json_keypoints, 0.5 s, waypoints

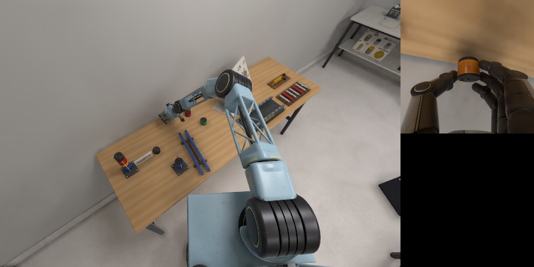R 890 404 849, 38 51 -77, -79 62 1, 42, tips 0 -31 175, 30 32 177, 0 34 179, -30 23 176. Base. Camera 11 198 1895, 55 -3 -83, -6 -100 0
{"arm": {"points": [844.1, 343.0, 941.9, 914.8, 384.8, 849.1, 865.7, 423.1, 849.8], "thumb": [0.0, -31.1, 175.2], "index": [30.3, 32.4, 177.4], "middle": [0.0, 34.5, 178.6], "ring": [-30.3, 23.0, 176.5]}, "base": [0.0, 0.0, 0.000]}

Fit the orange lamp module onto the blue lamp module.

{"arm": {"points": [828.7, 347.0, 971.2, 898.3, 384.7, 877.9, 864.1, 418.1, 878.1], "thumb": [0.0, -22.1, 172.8], "index": [30.3, 29.4, 176.5], "middle": [0.0, 22.2, 176.1], "ring": [-30.3, 22.6, 176.6]}}
